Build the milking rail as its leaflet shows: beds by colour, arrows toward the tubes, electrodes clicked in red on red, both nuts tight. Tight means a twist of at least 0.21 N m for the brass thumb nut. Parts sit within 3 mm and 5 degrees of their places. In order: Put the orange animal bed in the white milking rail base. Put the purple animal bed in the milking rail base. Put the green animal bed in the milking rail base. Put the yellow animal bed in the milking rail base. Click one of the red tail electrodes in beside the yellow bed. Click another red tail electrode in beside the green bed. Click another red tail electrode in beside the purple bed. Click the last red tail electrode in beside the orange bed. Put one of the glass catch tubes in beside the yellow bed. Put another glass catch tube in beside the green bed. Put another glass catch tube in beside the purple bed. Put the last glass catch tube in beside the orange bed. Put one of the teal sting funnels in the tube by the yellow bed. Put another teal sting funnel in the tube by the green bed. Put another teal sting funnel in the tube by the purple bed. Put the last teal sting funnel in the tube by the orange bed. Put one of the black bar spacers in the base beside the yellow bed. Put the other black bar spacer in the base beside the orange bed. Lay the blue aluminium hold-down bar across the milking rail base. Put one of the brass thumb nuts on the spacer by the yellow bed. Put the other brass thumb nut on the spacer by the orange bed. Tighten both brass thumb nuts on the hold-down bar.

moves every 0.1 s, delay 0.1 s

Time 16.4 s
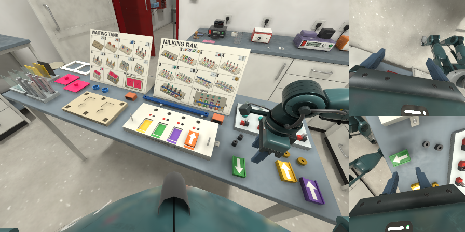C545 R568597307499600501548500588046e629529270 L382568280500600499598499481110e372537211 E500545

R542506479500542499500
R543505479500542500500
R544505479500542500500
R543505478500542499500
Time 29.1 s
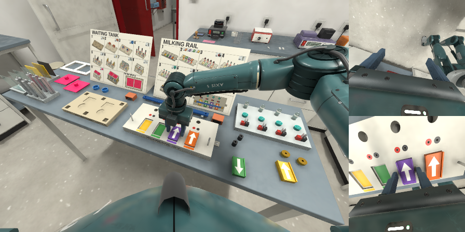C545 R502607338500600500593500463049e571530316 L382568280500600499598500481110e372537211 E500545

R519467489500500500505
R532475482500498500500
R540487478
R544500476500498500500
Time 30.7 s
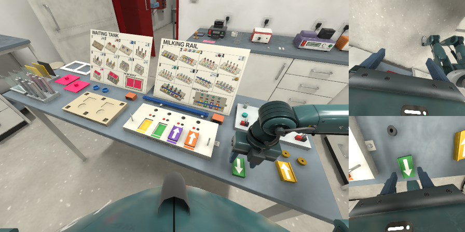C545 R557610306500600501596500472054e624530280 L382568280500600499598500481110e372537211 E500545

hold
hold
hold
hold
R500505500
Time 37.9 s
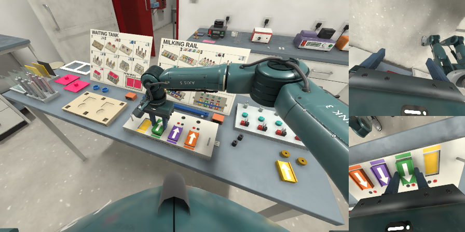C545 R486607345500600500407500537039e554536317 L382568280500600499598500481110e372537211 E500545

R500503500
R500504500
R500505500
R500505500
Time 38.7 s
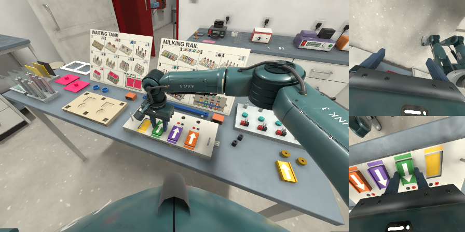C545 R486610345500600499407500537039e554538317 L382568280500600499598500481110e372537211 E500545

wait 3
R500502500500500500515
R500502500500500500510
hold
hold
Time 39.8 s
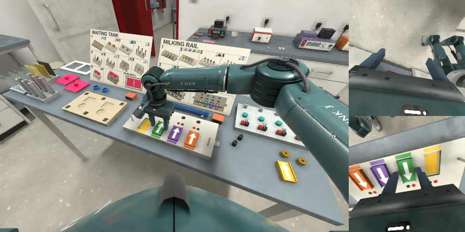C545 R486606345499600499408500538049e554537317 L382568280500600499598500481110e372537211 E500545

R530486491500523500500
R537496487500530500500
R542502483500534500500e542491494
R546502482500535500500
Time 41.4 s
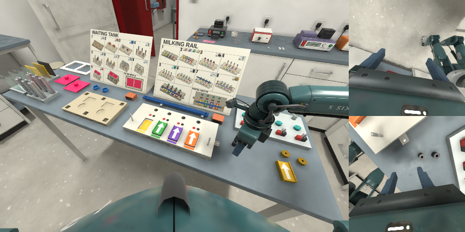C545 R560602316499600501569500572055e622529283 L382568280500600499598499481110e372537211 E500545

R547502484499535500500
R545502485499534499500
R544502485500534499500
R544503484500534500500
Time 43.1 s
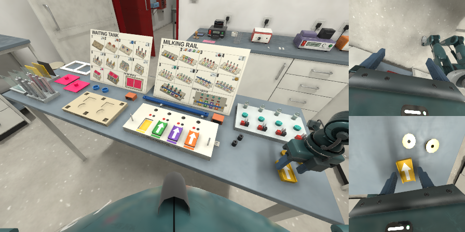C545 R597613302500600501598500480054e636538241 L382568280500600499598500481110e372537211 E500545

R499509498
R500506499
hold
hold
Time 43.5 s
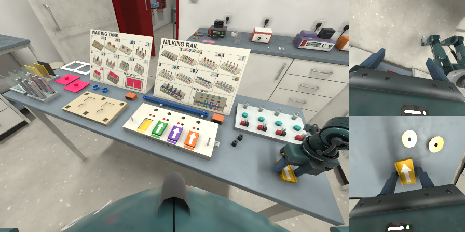C545 R597616302500600501598500480054e636539241 L382568280500600499598500481110e372537211 E500545

R500499500500500500478
hold
hold
hold
hold
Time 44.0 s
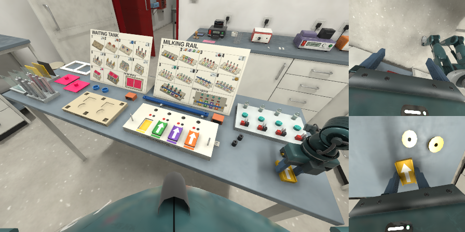C545 R597616302500600501598500480040e636539241 L382568280500600499598500481110e372537211 E500545

hold
R500499500
R500493500500500500490
R500484501
R499474501
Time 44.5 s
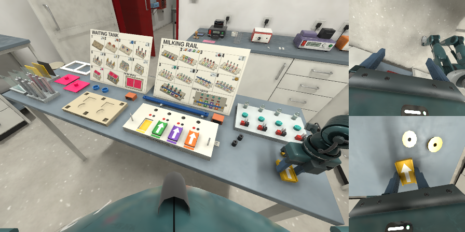C545 R597614302500600501598500480040e636539241 L382568280500600499598500481110e372537211 E500545

R498468501
R499471499
R500480498
R500490499
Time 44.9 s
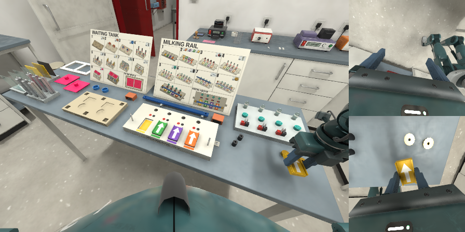C545 R596602302500600501598500480039e636538239 L382568280500600499598500481110e372537211 E500545

R500497499
hold
hold
hold
B507505500
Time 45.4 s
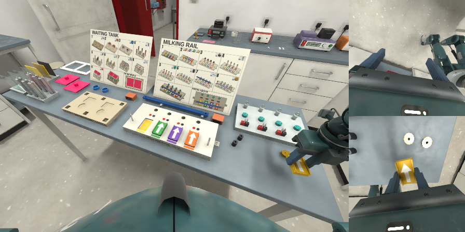C545 R596600301500600501598500480039e636538238 L382568280500600499598500481110e372537211 E500545

B519513500
B531521500
B537525499
B536525499
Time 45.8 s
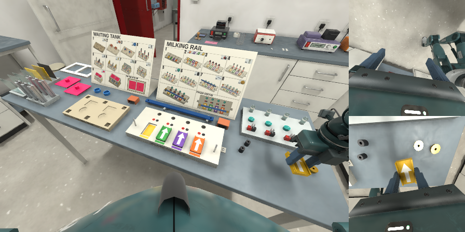C545 R596600301500600501598500480039e637538236 L382568280500600499598500481110e373537208 E500545

B528519500
B514509500
hold
hold
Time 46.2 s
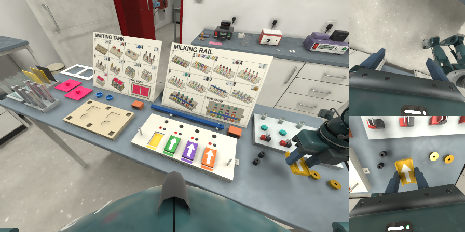C545 R596600301500600500598500480039e636538237 L382568280501600498598499481110e372537210 E500545

hold
hold
hold
hold
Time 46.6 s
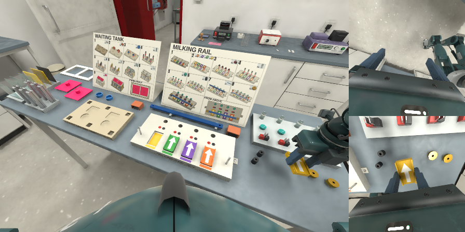C545 R596600301500600501598500480039e636538238 L382568280500600499598499481110e372537210 E500545

hold
hold
R498492501
R494484502
R480484506500501500500
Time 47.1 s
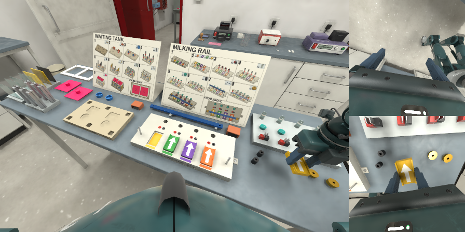C545 R596599301500600501598500480039e636538238 L382568280500600499598500481110e372537211 E500545

R465490510500502500500
R455496513
R452499513500502500500
R451500514
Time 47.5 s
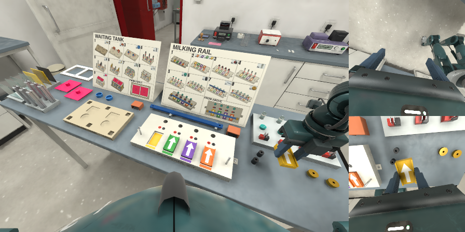C545 R583594305500600501598500478039e635535252 L382568280500600499598500481110e372537211 E500545

R450501515500502501500e481489555
R449500515500503501500e475488555
R449498514
R450497514500502500500
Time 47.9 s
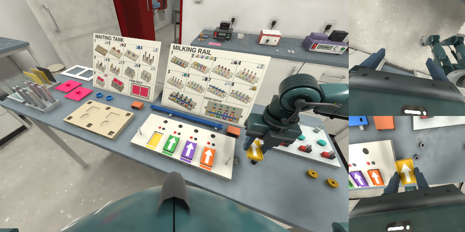C545 R561595311500600500597500475039e627531276 L382568280500600499598500481110e372537210 E500545

R450497514500502500500
R448499514500502501500
R447500514500502501500e455495539
R449499513501502501500e455494533
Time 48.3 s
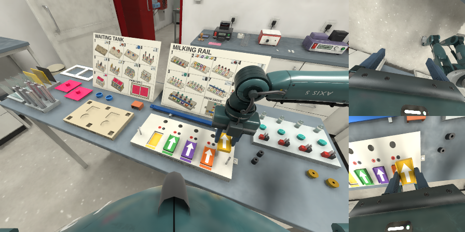C545 R539594317501600500596499472039e610529296 L382568280500600499598500481110e372537211 E500545

R451499511501502500500
R451500511500502500500
R450501513500502501500
R450501513501502501500
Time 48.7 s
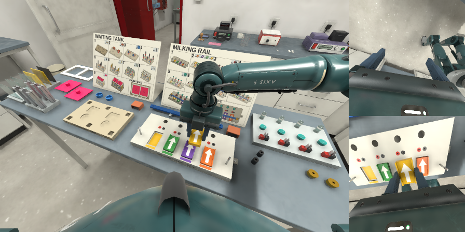C545 R517594323501600500595499469039e590528310 L382568280500600499598500481110e372537211 E500545

R449499513501503500500
R449498514
R452501514500502501500
R462510511
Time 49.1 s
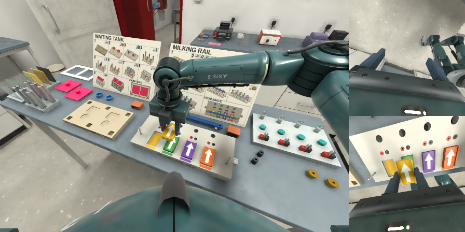C545 R498594328501600500594499465039e568529316 L382568280500600499598500481110e372537211 E500545

R473519508501501501500
R485525505
R495526503
R499520501500500500500
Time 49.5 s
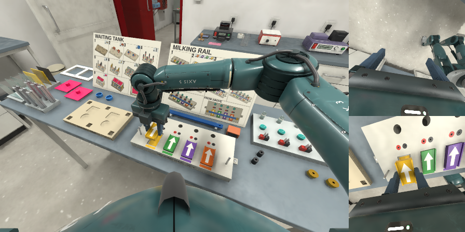C545 R482601332500600500593500464039e555534317 L382568280500600499598500481110e372537211 E500545

R500513500
R500506500
hold
hold
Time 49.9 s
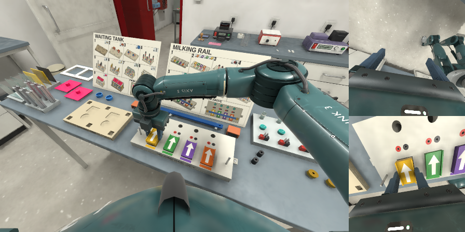C545 R482607332500600500593500464039e554537317 L382568280500600499598500481110e372537211 E500545

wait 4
R500500499
R501501499
R501503500
R501505500
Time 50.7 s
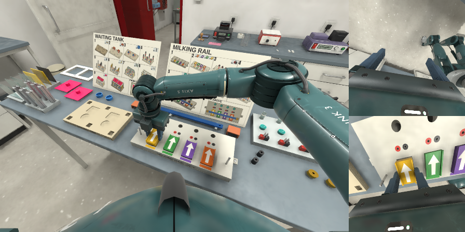C545 R482607332500600500593500464039e554537317 L382568280500600499598500481110e372537211 E500545

R501505500
R500504500
R500503500
R501503500
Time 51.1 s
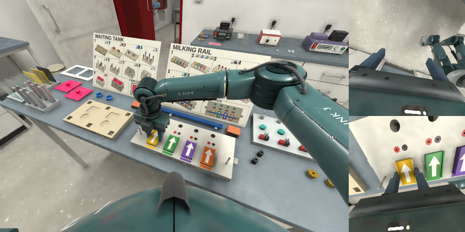C545 R482609332500600500593500464039e554538317 L382568280500600499598500481110e372537211 E500545

R501502500
hold
hold
hold
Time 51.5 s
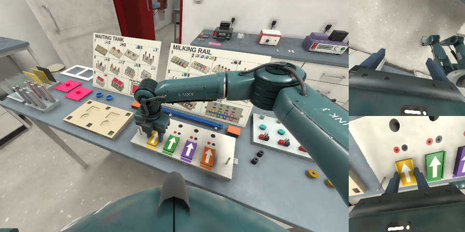C545 R482610332500600500593500463039e555539317 L382568280500600499598500481110e372537211 E500545

hold
R501500499500500500514
R501500499500500500510
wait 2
R500495501
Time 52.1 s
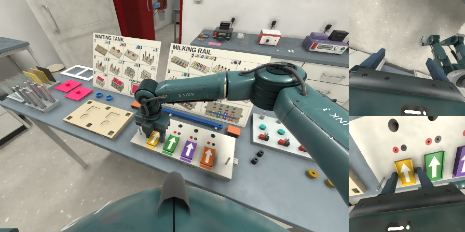C545 R482610332500600500593500463053e555539317 L382568280500600499598500481110e372537211 E500545

R500485501
R510479500500500500493
R525478500
R540483502
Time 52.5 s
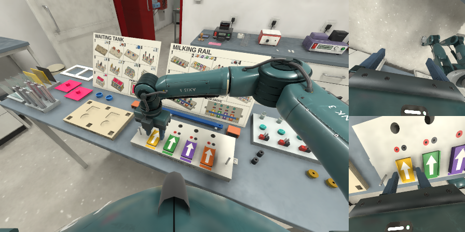C545 R484605332500600501593500463046e557536317 L382568280500600499598499481110e372537211 E500545

R549491503e545490495
R554495503e549491491
R556495502
R556494501
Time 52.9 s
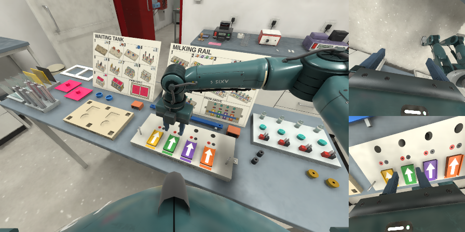C545 R504600333500600501593501463046e576531315 L382568280500600499598499481110e372537211 E500545

R556495499
R557496499
R557497501
R556498502
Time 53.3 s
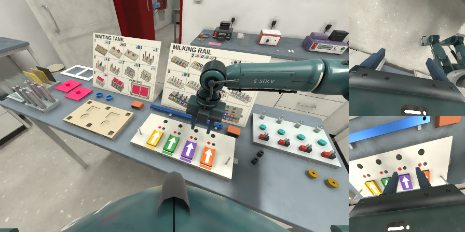C545 R528597333499600501593501463046e598530306 L382568280500600499598499481110e372537211 E500545

R554497501
R554497501e532498469
R555498501
R556498501
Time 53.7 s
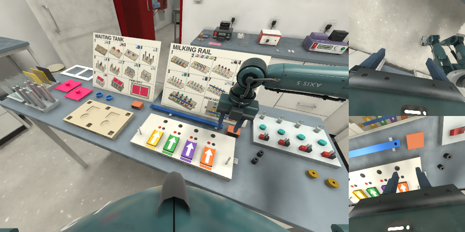C545 R552596333500600501593501464046e615530292 L382568280500600499598499481110e372537211 E500545

R556499500
R556498501
R554497503
R545504503
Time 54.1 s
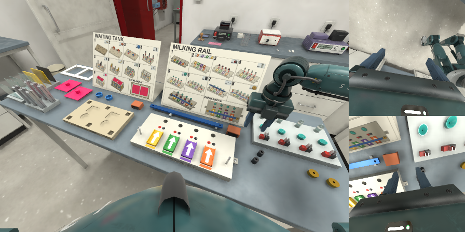C545 R577595334499600500593501463046e626531277 L382567280500600499598500481110e371537211 E500545

R528517502e506502488
R513525500
R504524499
R500518499
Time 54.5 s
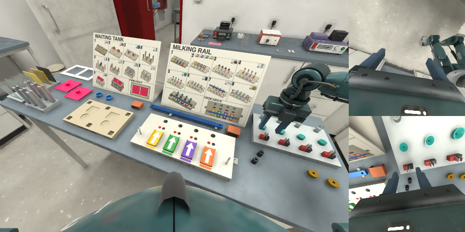C545 R590601335500600500593500464046e629533271 L382568280500600499598500481110e372537211 E500545

R500509500
R500502500
hold
hold
hold
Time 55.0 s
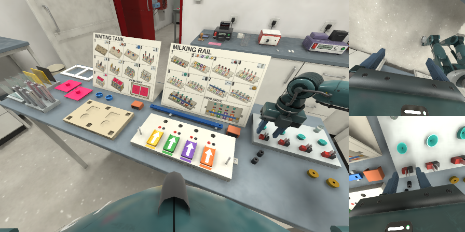C545 R590606334500600500593500463046e629535272 L382568280500600499598500481110e372537211 E500545

R500506499
R500513499
R500515499
R500512500
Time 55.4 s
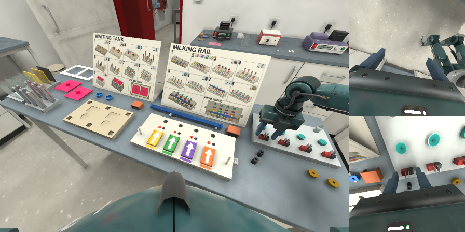C545 R590609334500600500593500463046e629535272 L382568280500600499598500481110e372537211 E500545

R500507500
hold
hold
R500500500500500500478
hold
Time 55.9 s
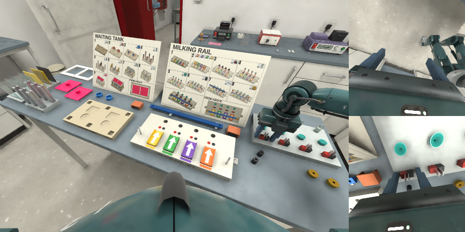C545 R590612334500600500593500463046e629536272 L382568280500600499598500481110e372537211 E500545

hold
hold
R500499500
R500494500
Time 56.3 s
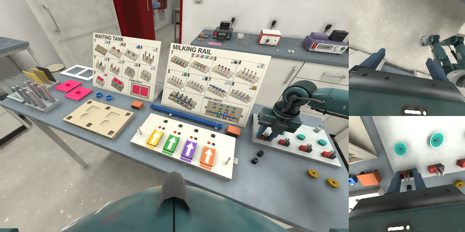C545 R590612334500600500593500463031e629536272 L382568280500600499598500481110e372537211 E500545

R500488500
R499485500500500500490
R499486499
R500491499
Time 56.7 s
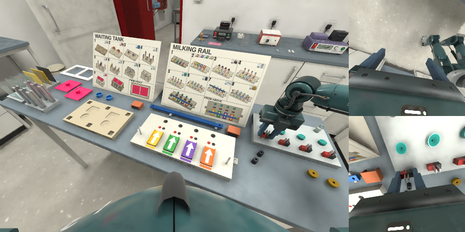C545 R590608334500600500593500463031e629535272 L382568280500600499598500481110e372537211 E500545

R500497500
hold
hold
R500500500
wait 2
R498492500
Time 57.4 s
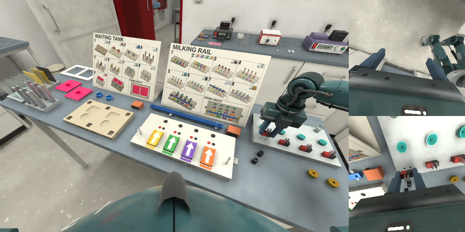C545 R590605334500600500593500463031e629535271 L382568280500600499598500481110e372537211 E500545

R493484501
R478484503
R463488504
R452492506e482492531
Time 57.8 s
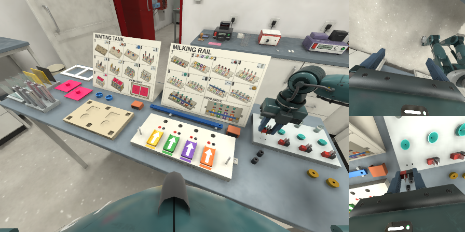C545 R586601334500600500593500463031e628534273 L382568280500600499598500481110e371537211 E500545

R447496507
R447499507
R448500506
R448499506
